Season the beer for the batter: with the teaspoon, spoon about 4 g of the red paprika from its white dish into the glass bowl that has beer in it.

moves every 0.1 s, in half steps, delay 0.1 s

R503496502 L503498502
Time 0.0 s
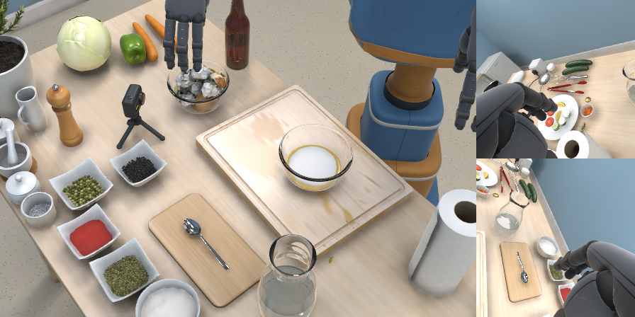C551 R485674461500600500489500401096t517487622i529606624m506607625r482607621e504566530 L588654409500600500511500599096t517513622i529394624m506393625r482393621e666630438

R503502502 L503502502e494520501
R502516501e494522501 L503516502e486550503
R502534501e492540504 L501534503e482576502
R503546502e491552503 L501548503e481590504
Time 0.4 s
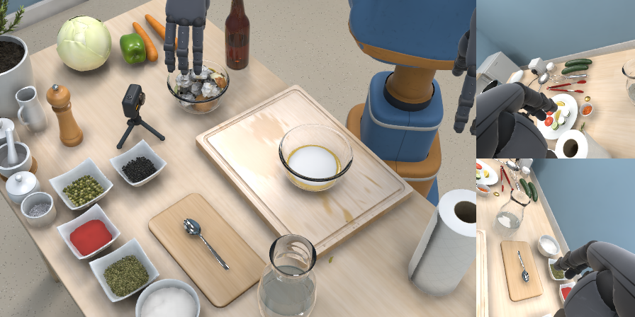C551 R485678461500600500489500401096t517487622i529606624m506607625r482607621e503571530 L588658409500600500511500599096t517513622i529394623m506393625r482393621e664640438

R503550502e487554505 L503552502e479592505
R503544502e491550503 L503546502e482582505
R502540504e497544498 L503540502e479574505
R502532504e507536493 L503530502e479564505
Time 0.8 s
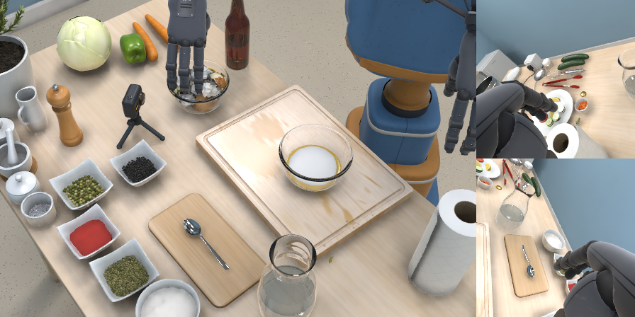C551 R485689461500600500489500401096t517487622i529606624m506607625r482607621e501582532 L588669409500600500511500599096t517513622i529394623m506393625r482393621e660658439

R503516502e516520491 L503516502e487538501
hold
hold
hold
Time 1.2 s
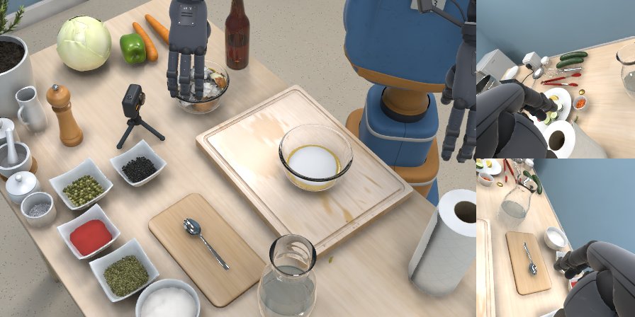C551 R485691461500600500489500401096t517487622i529606624m506607625r482607621e504584531 L588671409500600500511500599096t517513622i529394623m506393625r482393621e658663439

L502500504
hold
Rm500498500
R503496502m500481499r501490501
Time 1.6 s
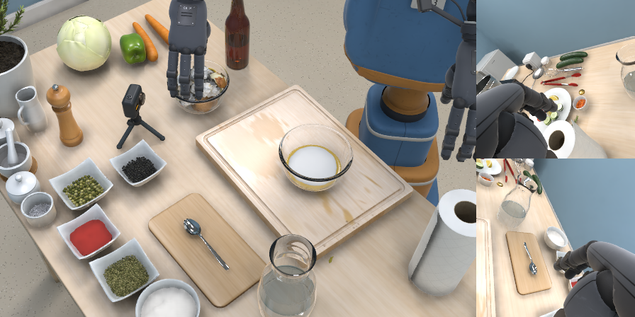C551 R485691461500600500489500401096t517487622i529606624m506607625r482607621e503585531 L588671409500600500511500599096t517513622i529394623m506393625r482393621e658663439

Rm500456486r504458495
Ri500499500m500446464r505437468
Rm500460458r503450449
Rm500483470r501479455
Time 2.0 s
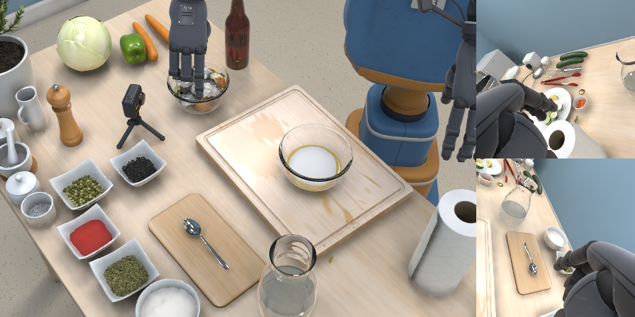C551 R485691461500600500489500401073t517487622i529605624m506548591r487543590e504585531 L588671409500600500511500599096t517513622i529394623m506393625r482393621e658663439

hold
Rm500499494r500500493
Rm500500496
Rm500500497r500500499
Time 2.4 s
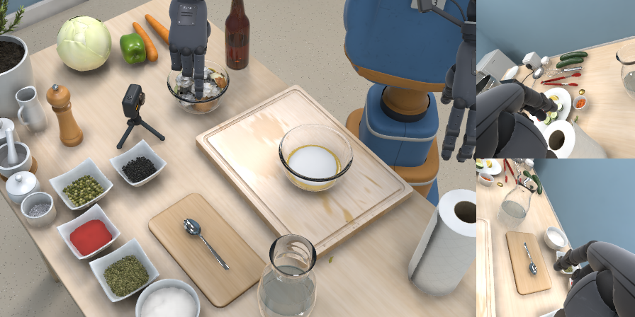C551 R485691461500600500489500401071t517487622i529605624m506544576r487540568e504585531 L588671409500600500511500599096t517513622i529394623m506393625r482393621e658663439

R499498502
R494500498499502502500
R488504497496506502500
R485506494496508502500
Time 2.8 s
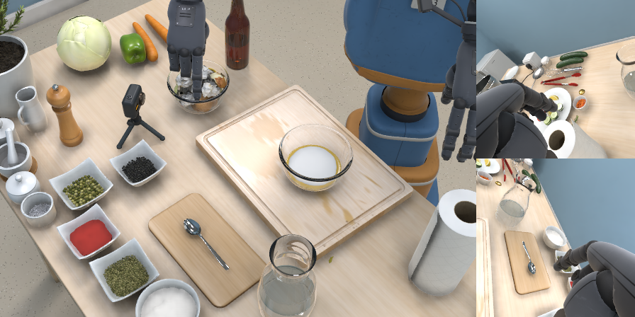C551 R483692460499600499487499401071t517487622i529605624m506544575r487540567e501586532 L588671409500600500511500599096t517513622i529394623m506393625r482393621e658663439

R478508493496508502500
R473510489495510504500
R470514487495512504500
R467518485494514505500
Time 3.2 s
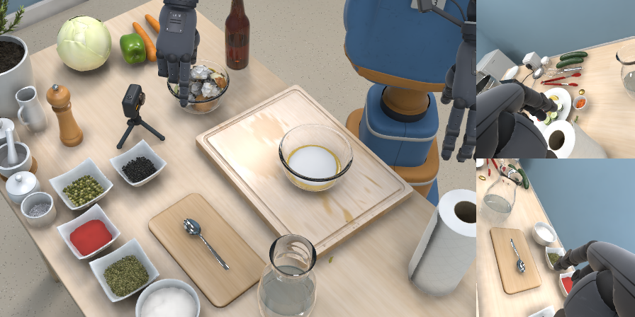C551 R477695457497600496480496402071t517487622i529605624m506544575r487540567e494593536 L588671409500600500511500599096t517513622i529394623m506393625r482393621e658663439

R466520482494514505500e455556516
R463522480493516503500
R464526475493518503500
R466528472492520504500
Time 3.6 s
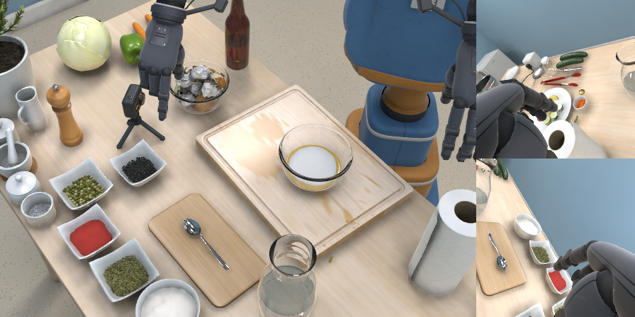C551 R468701452494600492468491406071t517487622i529605624m506544575r487540567e485606539 L588671409500600500511500599096t517513622i529394623m506393625r482393621e659663439

R470532470492522504500e456590508
R474534468493524503500e458596501
R478536465494524501500e464598492
R483536462494524501500e471600482
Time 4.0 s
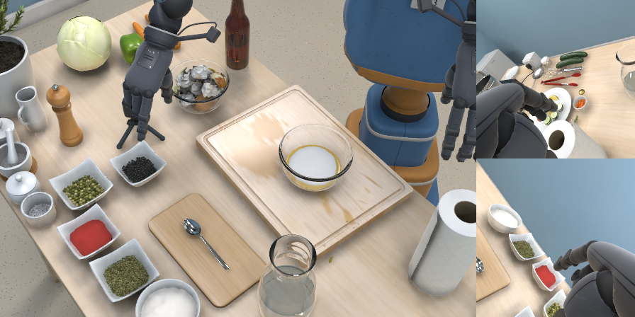C551 R461709444491599489453486413071t517487622i529605624m506544575r487540567e477626539 L588671409500600500511500599096t517513622i529394623m506393625r482393621e659663439

R490538457496526499500e476602474 L503498502
R497536454496526499500e483602464
R504534455498524499500
R513532453499522497500
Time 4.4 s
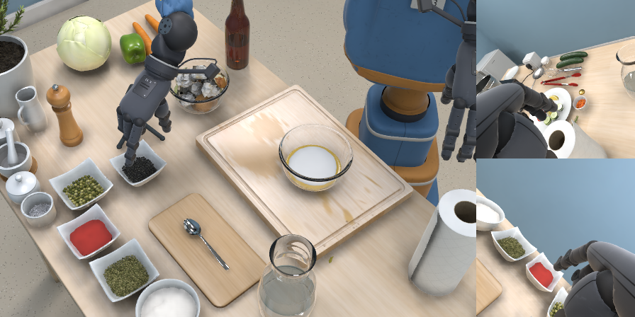C551 R460718434490599488437485424071t517487622i529605624m506544575r487540567e473647533 L588671409500600500511500599096t517513622i529394623m506393625r482393621e659663439

R521530451499522497500
R528526451499522497500e512586440
R537522453501522496500e517572436
R542518453501520496500
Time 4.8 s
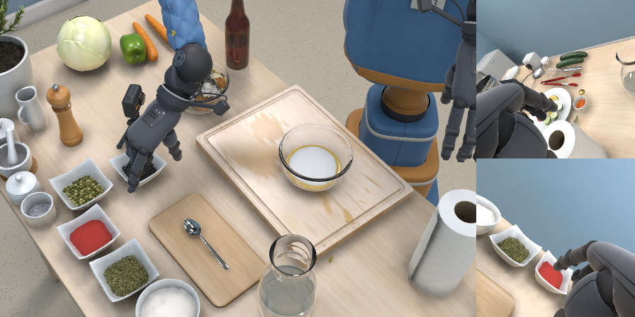C551 R465724423492599490424488436071t517487622i529605624m506544575r487540567e475665521 L588671409500600500511500599096t517513622i529394623m506393625r482393621e658663439

R547516457502518497500
R549510461505516496500
R549506463505514496500
R550502466502512497500
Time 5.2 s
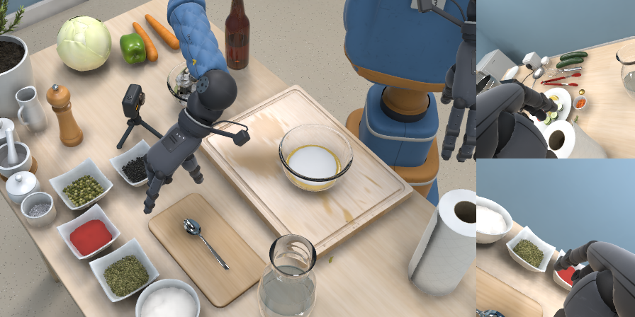C551 R474727415494600494417492444071t517487622i529605624m506544575r487540567e479674511 L588671409500600500511500599096t517513622i529394623m506393625r482393621e658663439

R549498471502510497500
R544496474504510498500
R541496479504508498500e531526458
R536494483504506498500
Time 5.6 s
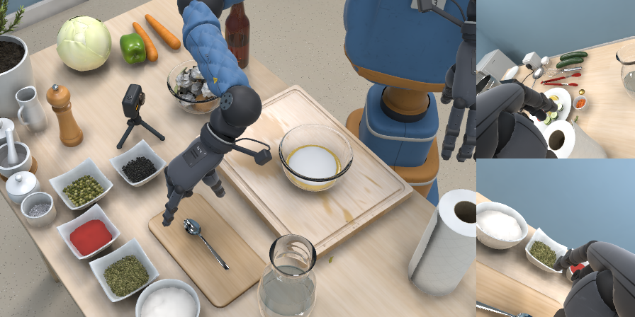C551 R485728408497600497413496452071t517487622i529605624m506544575r487540567e487682498 L588671409500600500511500599096t517513622i529394623m506393625r482393621e658663439

R530494489504504498500
R523494491501504498500
R515496496
R507496500
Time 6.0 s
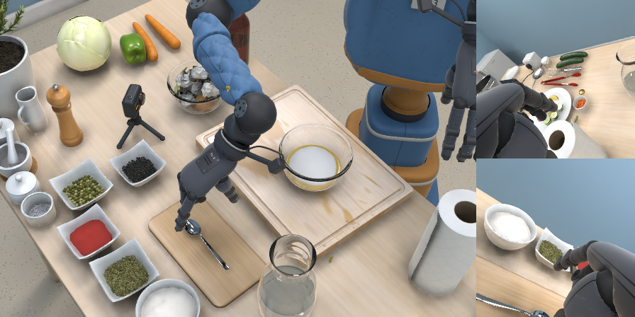C551 R490727406498600499411497454071t517487622i529605624m506544575r487540567e490684494 L588671409500600500511500599096t517513622i529394623m506393625r482393621e658663439

hold
R503496502
hold
hold
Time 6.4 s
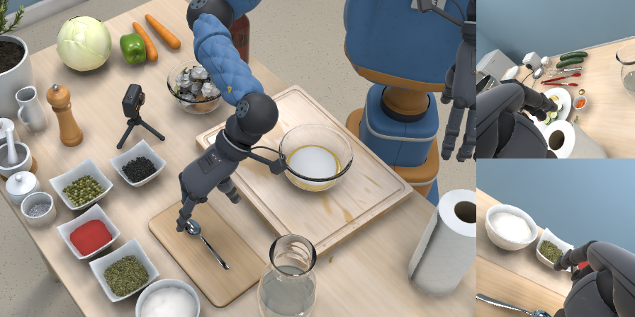C551 R490727406498600499411497454071t517487622i529605624m506544575r487540567e490684494 L588671409500600500511500599096t517513622i529394623m506393625r482393621e658663439

hold
hold
R504494505
R504492505
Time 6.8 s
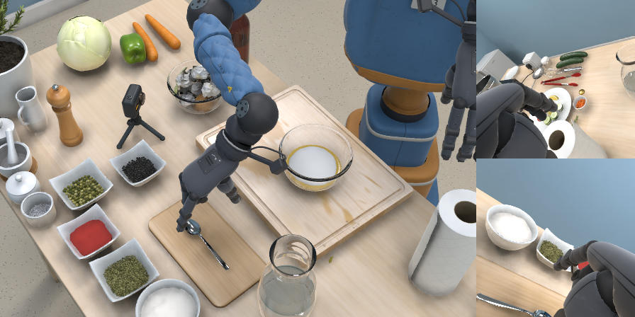C551 R490727406498600499411497454071t517487622i529605624m506544575r487540567e490684494 L588671409500600500511500599096t517513622i529394623m506393625r482393621e658663439

hold
hold
hold
R502500504t500505501i499490501
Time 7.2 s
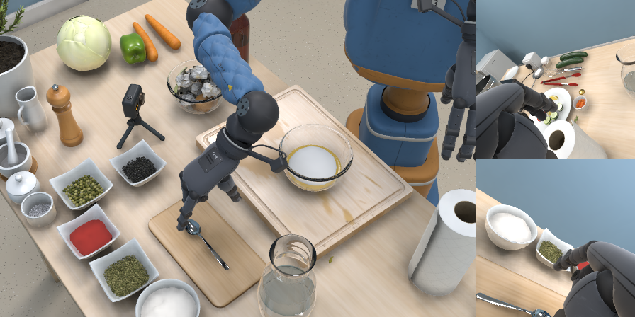C551 R490727406498600499411497454071t517487622i529605624m506544575r487540567e490684494 L588671409500600500511500599096t517513622i529394623m506393625r482393621e658663439

R501504506t500510502i499485501
R499510509t500511501i499485496
R497514512t500511499i499487489
R495518514t500511494i499487486
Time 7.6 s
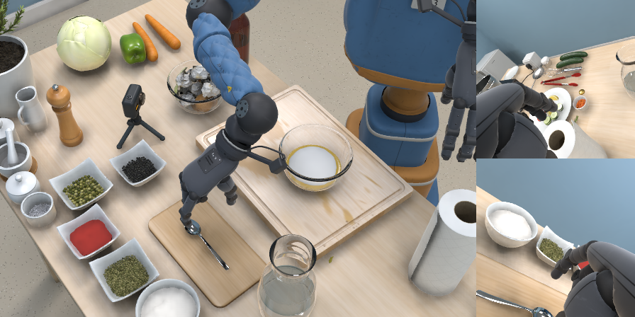C551 R489729407498600499411497454048t517500623i527585620m506544575r487540567e490684496 L588671409500600500511500599096t517513622i529394623m506393625r482393621e658663439

R495520514t500513487i499489490
R498520513t500512486i499490495
R498516513t500510490i499491498
R499510509t500510495
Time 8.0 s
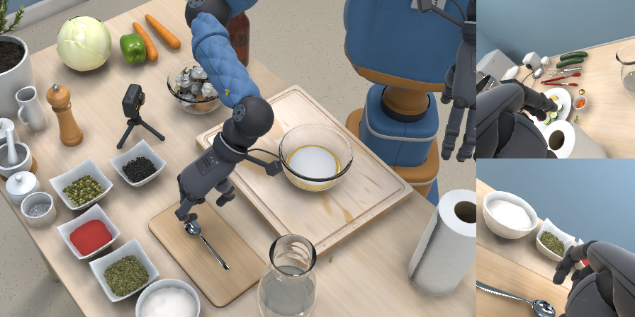C551 R488734410498600499411497454025t517516609i526571609m506544575r487540567e489686498 L588671409500600500511500599096t517513622i529394623m506393625r482393621e658663439

R500506507t500510499i500495500
Rt500506500i500499500
Rt501503499i500494498m500500498r500500498
R502496501t500497500i500498500m500499500r500500499
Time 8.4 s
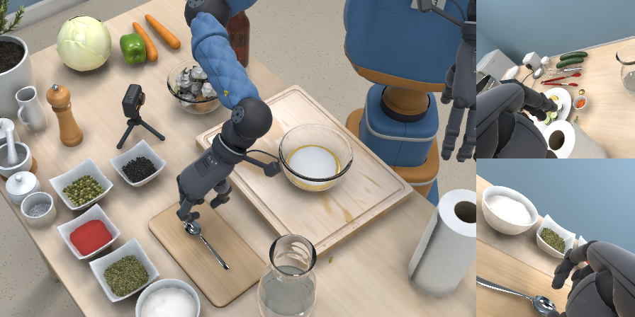C551 R488735410498600498411497454013t517525608i526566608m506544575r487540567e489686499 L588671409500600500511500599096t517513622i529394623m506393625r482393621e658663439

Rt500502500i500498501m500500501
Rt500503500m500500501r500500501
Rt500504500
R503498502t500505498i499495497m500500499r500500499
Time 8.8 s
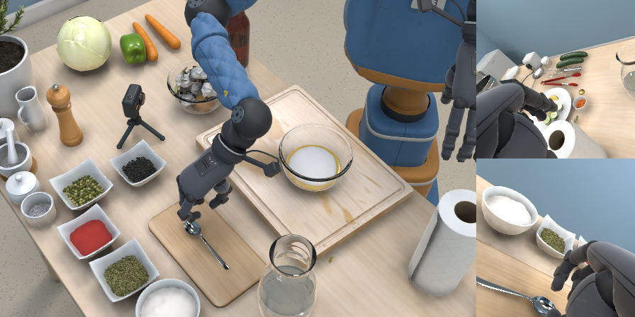C551 R488735410498600498411497454010t518527607i525564609m506544575r487540567e489686499 L588671409500600500511500599096t517513622i529394623m506393625r482393621e658663439

R506502495t500501500i500500499m500500499r500500501
R510510485t500501500i500502500m500501500r500500501
R516520470m500500501r500500501
R520530456502502501500i500501501
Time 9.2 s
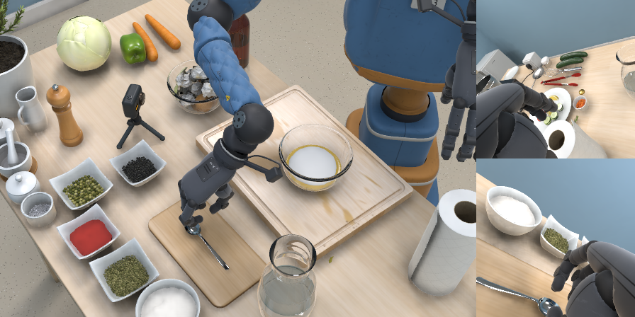C551 R489738406498600499411498454009t518529607i526564608m506544575r487540567e492688496 L588671409500600500511500599096t517513622i529394623m506393625r482393621e658663439

R524536451
R524536451
R521534459
R515530467
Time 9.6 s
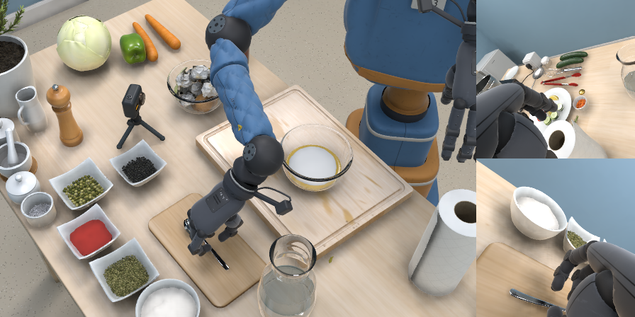C551 R494747396498600500411498455008t518529607i526564609m506544575r487540567e502692485 L588671409500600500511500599096t517513622i529394623m506393625r482393621e658663439

R510524482499502502500
R506520495
R503514499
R503506502
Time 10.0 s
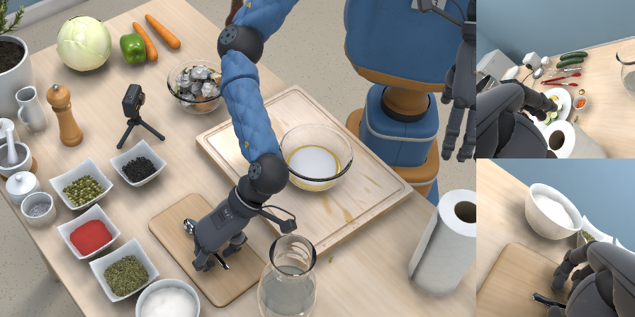C551 R495752393497600500410497456008t518529607i526564609m506544575r487540567e506693482 L588671409500600500511500599096t517513622i529394623m506393625r482393621e658663439

R502500504
Rt500499501
hold
Rt499499501
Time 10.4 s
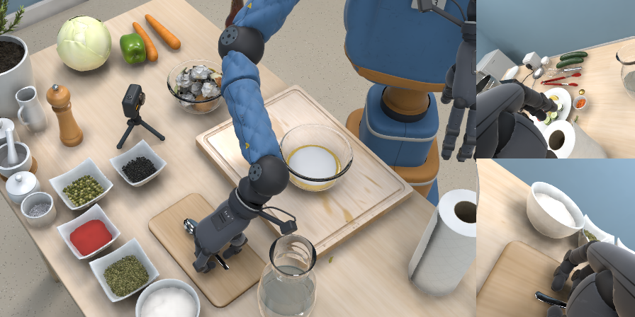C551 R495752393497600499410497456008t518529607i526564609m506544575r487540567e506693482 L588671409500600500511500599096t517513622i529394623m506393625r482393621e658663439

Rt500502501i500497500
R502498501t499504501i499495500
Ri500495500
R501498503i500495500
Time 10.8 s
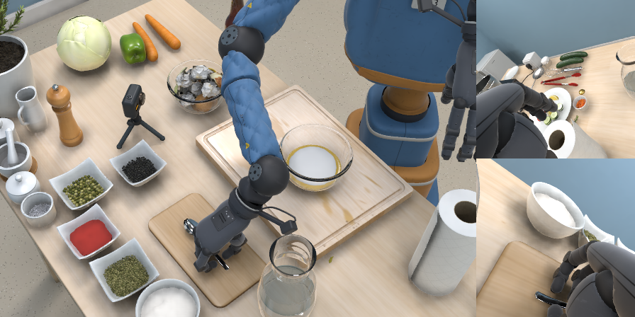C551 R495752393497600499410497456003t517532608i525560609m506544575r487540567e506693482 L588671409500600500511500599096t517513622i529394623m506393625r482393621e658663439

Rt500502500i499495500
Rt500502500i499495500
Rt500503500i499495500
Rt500503500i500495500
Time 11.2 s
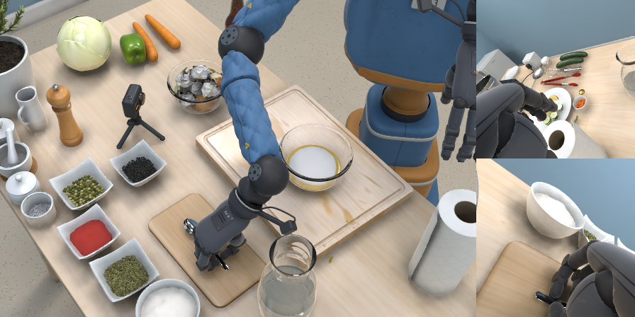C551 R495752393497600499410497456000t517535607i525554609m506544575r487540567e506693482 L588671409500600500511500599096t517513622i529394623m506393625r482393621e658663439

Rt500500499i500499499m500500499
Rt501502498i500497497m500500498r500500498
Rt501503498m500500497r500500497
Rt501504499i500496498m500500497r500500497
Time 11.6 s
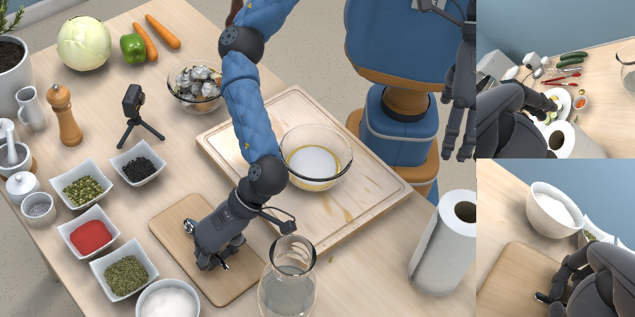C551 R495752393497600500410497456000t517535607i524553608m506544573r487540565e506693482 L588671409500600500511500599096t517513622i529394623m506393625r482393621e658663439

Rm500500497r500500497
Rm500500497r500500497
Rm500500497
hold
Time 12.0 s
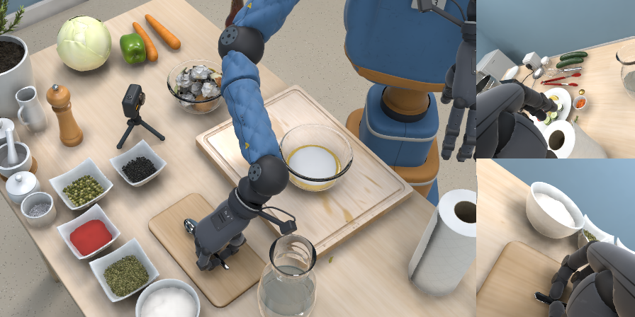C551 R495752393497600500410497456000t517535607i524553609m506544569r487540562e506693482 L588671409500600500511500599096t517513622i529394623m506393625r482393621e658663439

Rr500501499
hold
hold
hold
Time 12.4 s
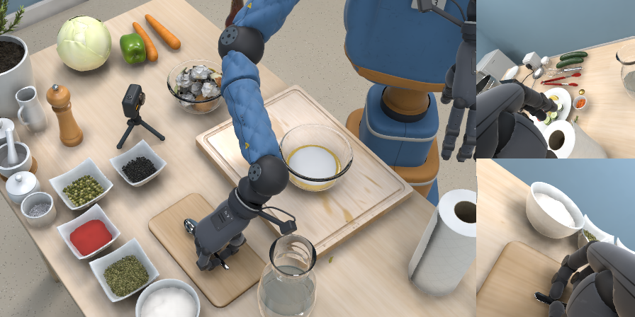C551 R495752393497600500410497456000t517535607i524553609m506544569r487541561e506693482 L588671409500600500511500599096t517513622i529394623m506393625r482393621e658663439

hold
hold
R503492502
R503486502
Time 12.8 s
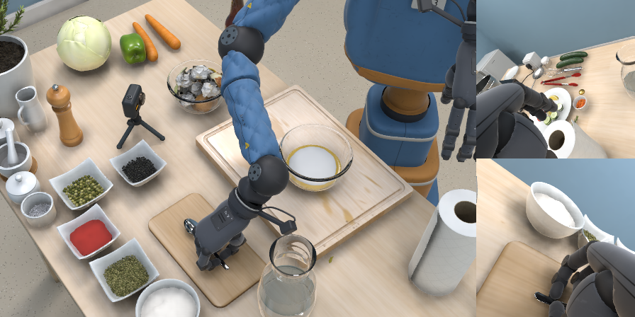C551 R495752393497600500410497456000t517535607i524553609m506544569r487541561e506693482 L588671409500600500511500599096t517513622i529394623m506393625r482393621e658663439

R502470501
R502456501t501505498i500496498m500500498r500501499
R502454501
R502462501
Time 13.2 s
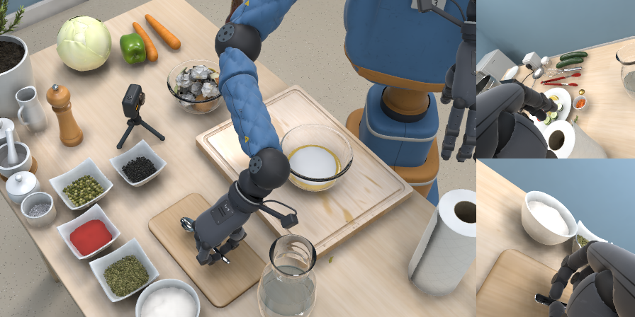C551 R495745393497600499410497456000t517535607i524552609m506544567r487542560e504691483 L588671409500600500511500599096t517513622i529394623m506393625r482393621e658663439

R502476501
hold
hold
hold
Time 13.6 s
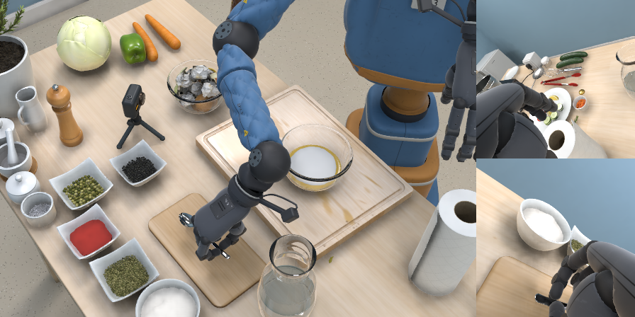C551 R495743393497600500410497456000t517535607i524552609m506544567r487542560e503691482 L588671409500600500511500599096t517513622i529394623m506393625r482393621e658663439

R495486507496494499500e484490506
R486474510494488498500
R467464516489480498500
R455460520486472495500
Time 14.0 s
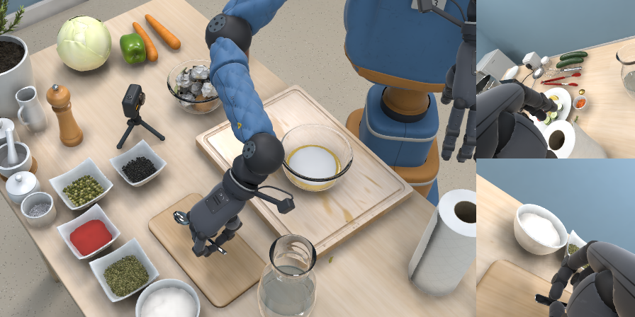C551 R491738394498600495415496448000t517535607i524552609m506544567r487542560e497688488 L588671409500600500511500599096t517513622i529394623m506393625r482393621e658663439

R441468525483468496500
R435482528483466496500
R432492529482466495500
R430494528482466495500
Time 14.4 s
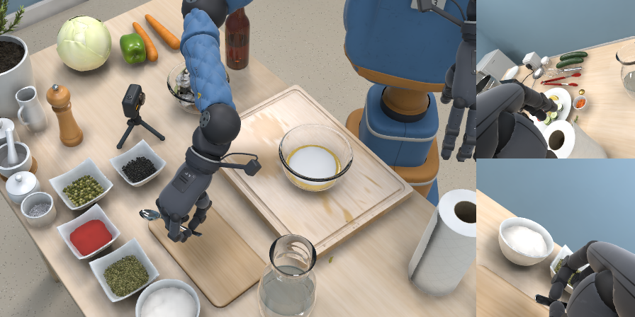C551 R477734399505598483430491429000t517535607i524552609m506544567r487542560e485682504 L588671409500600500511500599096t517513622i529394623m506393625r482393621e658663439

R428498528482466495500
R430498528482466495500
R440496524485472497500
R452496521488478497500
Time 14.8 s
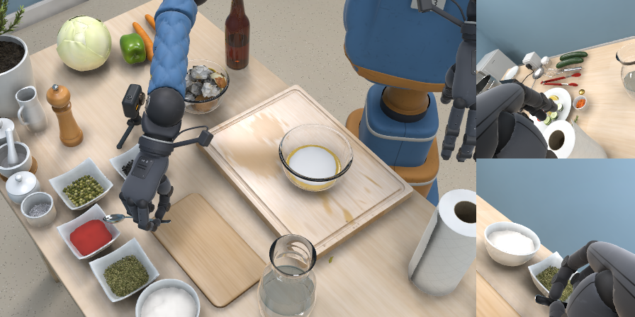C551 R462734404513595473449483416000t517535607i524552609m506544567r487542560e479676513 L588671409500600500511500599096t517513622i529394623m506393625r482393621e658663439

R459496518489480498500
R464496514491484499500
R472496512491486499500
R487498508
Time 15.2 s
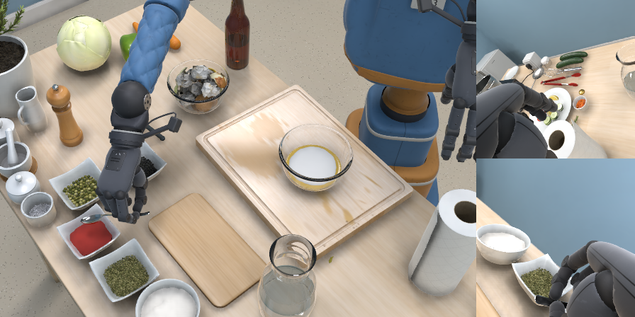C551 R454734406519593468459478411000t517535607i524552609m506544567r487542560e479675514 L588671409500600500511500599096t517513622i529394623m506393625r482393621e659663439

hold
hold
hold
hold
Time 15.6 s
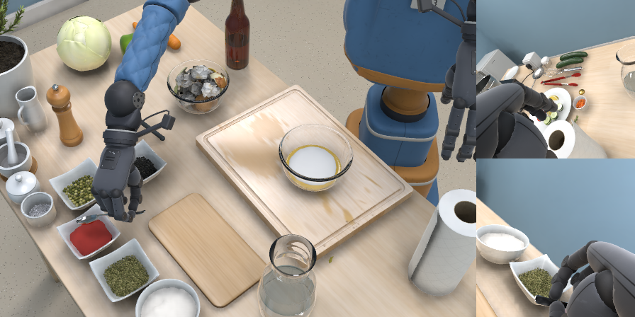C551 R453734407519593468460478411000t517535607i524552609m506544567r487542560e479676514 L588671409500600500511500599096t517513622i529394623m506393625r482393621e659663439

hold
hold
hold
R503506502498502499500
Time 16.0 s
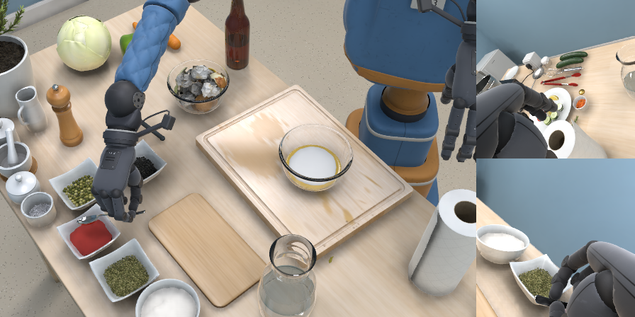C551 R454734407519593468460478411000t517535607i524552609m506544567r487542560e479676514 L588671409500600500511500599096t517513622i529394623m506393625r482393621e659663439

R503518502499506497500
R505530503502508497500
R503532502502508497500
R502524501501506498500
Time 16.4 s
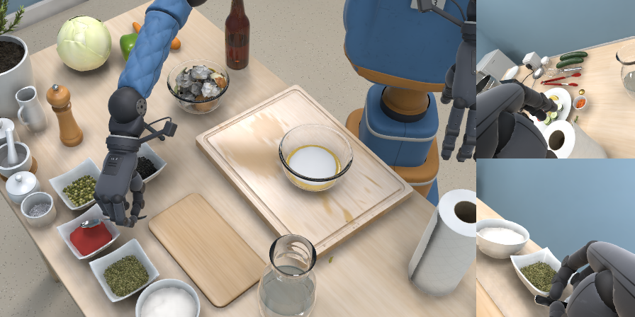C551 R454741407520593468455479413000t517535607i524552609m506544567r487542560e481679512 L588671409500600500511500599096t517513622i529394623m506393625r482393621e659663439

R503512502
hold
R502496504500500500500
Ri500497499m500500501r500499500
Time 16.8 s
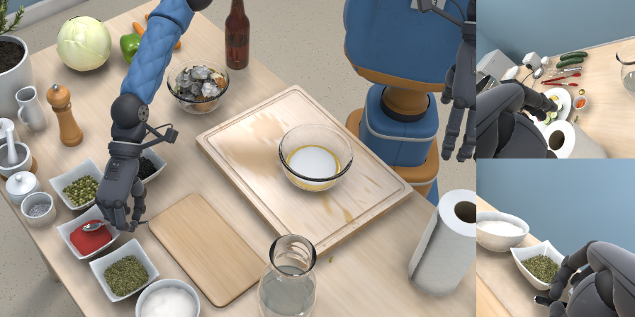C551 R454743407520593468454480413000t517535607i524552609m506544567r487542560e481680512 L588671409500600500511500599096t517513622i529394623m506393625r482393621e659663439

hold
hold
hold
hold
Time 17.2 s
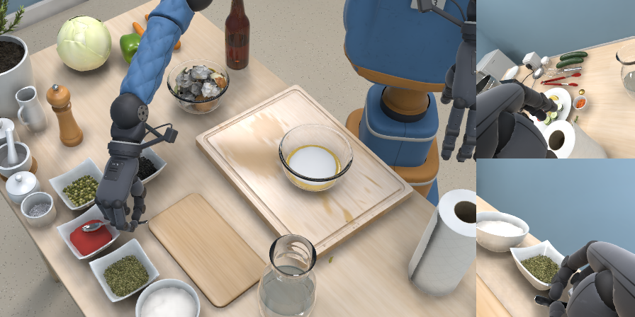C551 R454743407520593468454480413000t517535608i524552609m506544568r487541560e481680512 L588671409500600500511500599096t517513622i529394623m506393625r482393621e659663439

hold
hold
hold
R503496502t501502499i500498499
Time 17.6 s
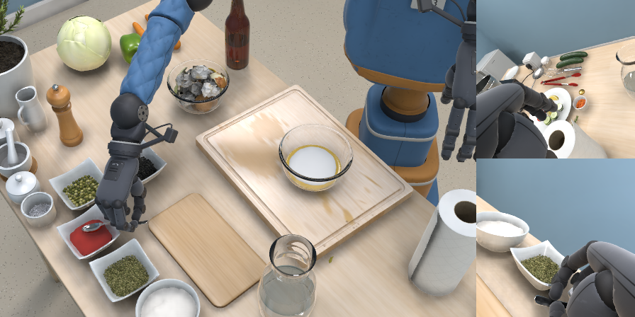C551 R454743407520593468454480413000t517535608i524552609m506544568r487541560e481680512 L588671409500600500511500599096t517513622i529394623m506393625r482393621e659663439

Rt500501500i500499500
Rt500499500i500501500
Rt500498500i500502500
Rt500497500i500503500
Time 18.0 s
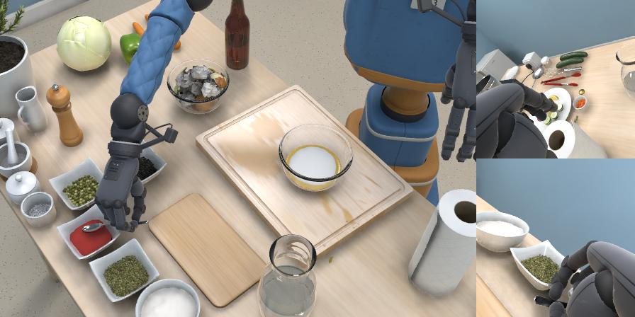C551 R454743407520593468454480413000t517534608i524553609m506544568r487541560e481680512 L588671409500600500511500599096t517513622i529394623m506393625r482393621e658663439

Rt500497500i500503500
Rt500493500i501510500m500500502r500500502
Rm500500505r500499504
Rt501498500m500500505r500499505
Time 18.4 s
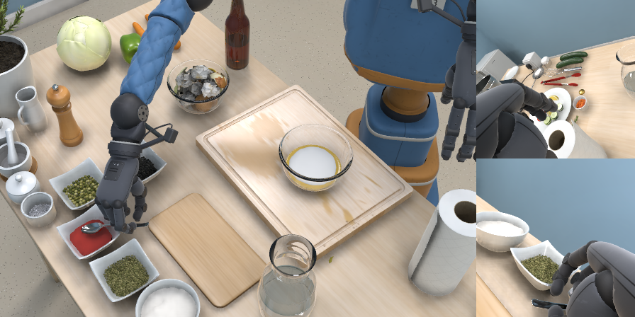C551 R454743407520593468454480413008t516528608i525562609m506544570r487541562e481680512 L588671409500600500511500599096t517513622i529394623m506393625r482393621e658663439

Rm500500504r500499504
Rm500500503
Rr500500502
R503490502
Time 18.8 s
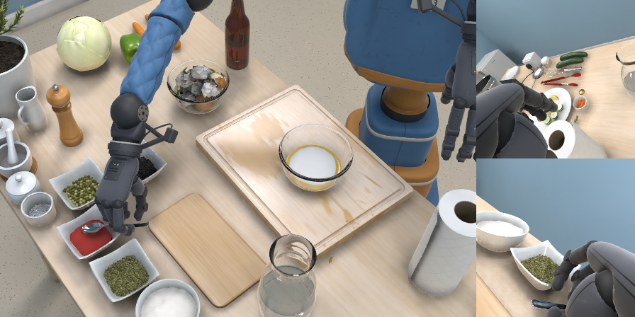C551 R454743407520593468454480413009t517528608i525564609m506544575r487540566e481680512 L588671409500600500511500599096t517513622i529394623m506393625r482393621e658663439

R503482502
R503468502
R503454502
R503450502
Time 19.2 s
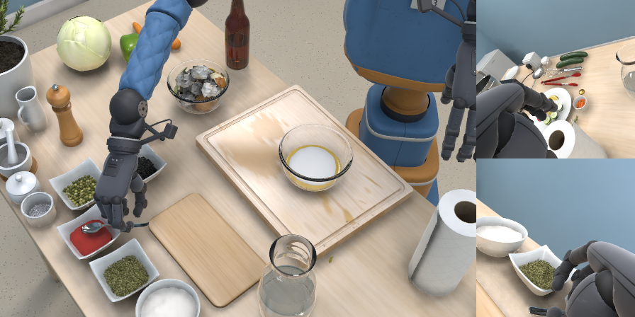C551 R454737407520592468454480413009t517529608i525564609m506544575r487540567e480677513 L588671409500600500511500599096t517513622i529394623m506393625r482393621e658663439

R503458502
R503472502
hold
hold
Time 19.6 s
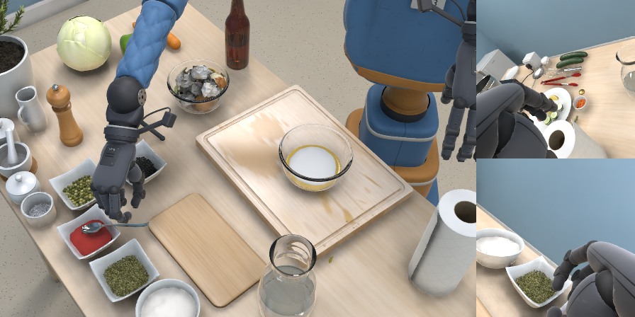C551 R454732407520593468454480413009t517529608i525564609m506544575r487540567e478674515 L588671409500600500511500599096t517513622i529394623m506393625r482393621e659663439

hold
hold
hold
hold
